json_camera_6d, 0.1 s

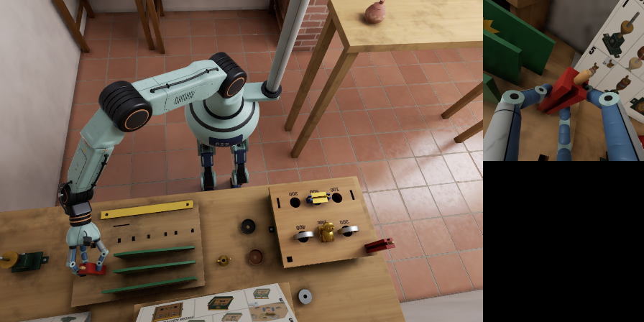R -493 345 861, 9 99 11, -98 10 -14, 31, tips 0 -28 147, 17 13 144, -16 12 144. Base. Camera 1870, 7 -43 -90
{"arm": {"position": [-0.493, 0.345, 0.861], "rotation": [0.149, 0.093, -0.984, -0.985, 0.105, -0.139], "gripper": 0.031, "thumb": [0.000, -0.028, 0.147], "index": [0.017, 0.013, 0.144], "middle": [-0.016, 0.012, 0.144]}, "base": [0.000, 0.000, 0.000]}

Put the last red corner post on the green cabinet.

{"arm": {"position": [-0.492, 0.338, 0.845], "rotation": [0.150, 0.094, -0.984, -0.985, 0.104, -0.140], "gripper": 0.015, "thumb": [0.000, -0.012, 0.141], "index": [0.015, 0.000, 0.140], "middle": [-0.014, 0.002, 0.141]}, "base": [0.000, 0.000, 0.000]}
